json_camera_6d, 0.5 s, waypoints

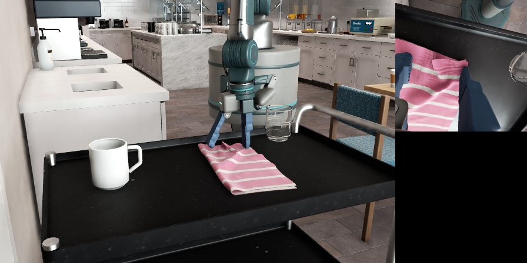R 129 33 1061, 7 95 31, 97 -15 21, 88. Camera 1215, -1 -95 -30
{"arm": {"position": [0.129, 0.033, 1.061], "rotation": [-0.247, -0.288, 0.925, 0.966, -0.147, 0.212], "gripper": 0.088}}

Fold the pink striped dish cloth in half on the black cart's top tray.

{"arm": {"position": [0.136, -0.016, 1.051], "rotation": [-0.251, -0.290, 0.924, 0.965, -0.145, 0.217], "gripper": 0.088}}
